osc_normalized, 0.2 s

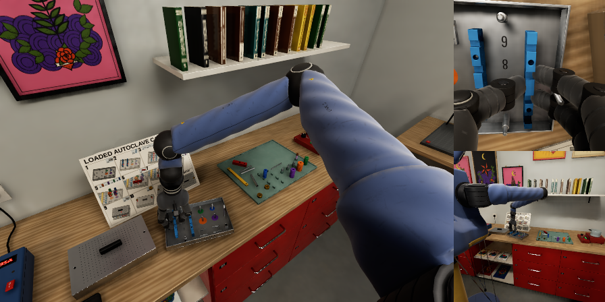R 677 -65 52, 4 9 -99, 16 98 10, 4, tips 0 -14 177, 15 13 178, -15 13 178. Base. Camera 137 -42 755, 73 -34 -59, -42 -91 0

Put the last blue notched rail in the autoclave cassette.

[-0.001, -0.005, -0.016, 0.003, -0.005, 0.003, 1.00, 0.000, 0.000, 0.000, 0.000, 0.000, 0.000, 0.000, 0.000, 0.000, 0.000, 0.000, 0.000]
